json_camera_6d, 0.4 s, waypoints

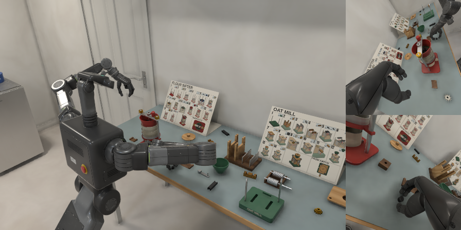R -2 286 1577, 7 86 50, 70 -40 59, 27, tips 15 26 124, 24 68 125, 6 67 125, -10 40 66, -21 39 60. L -299 -132 1795, 6 89 46, -98 -3 18, 36, tips 15 -21 125, 24 -72 126, 6 -72 125, -10 -40 66, -21 -39 60. Base. Camera 991, -6 -89 -46
{"right": {"position": [-0.002, 0.286, 1.577], "rotation": [-0.710, -0.305, 0.635, 0.700, -0.401, 0.591], "gripper": 0.027, "thumb": [0.015, 0.026, 0.124], "index": [0.024, 0.068, 0.125], "middle": [0.006, 0.067, 0.125], "ring": [-0.010, 0.040, 0.066], "little": [-0.021, 0.039, 0.060]}, "left": {"position": [-0.299, -0.132, 1.795], "rotation": [-0.175, 0.462, -0.869, -0.983, -0.031, 0.182], "gripper": 0.036, "thumb": [0.015, -0.021, 0.125], "index": [0.024, -0.072, 0.126], "middle": [0.006, -0.072, 0.125], "ring": [-0.010, -0.040, 0.066], "little": [-0.021, -0.039, 0.060]}, "base": [0.000, 0.000, 0.000]}

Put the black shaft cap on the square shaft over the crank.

{"right": {"position": [-0.001, 0.287, 1.577], "rotation": [-0.710, -0.305, 0.634, 0.700, -0.400, 0.592], "gripper": 0.020, "thumb": [0.015, 0.029, 0.124], "index": [0.024, 0.064, 0.125], "middle": [0.007, 0.063, 0.125], "ring": [-0.010, 0.040, 0.066], "little": [-0.021, 0.039, 0.059]}, "left": {"position": [-0.299, -0.131, 1.795], "rotation": [-0.175, 0.463, -0.869, -0.983, -0.031, 0.182], "gripper": 0.036, "thumb": [0.015, -0.021, 0.125], "index": [0.024, -0.071, 0.126], "middle": [0.006, -0.072, 0.125], "ring": [-0.010, -0.040, 0.066], "little": [-0.021, -0.039, 0.059]}, "base": [0.000, 0.000, 0.000]}
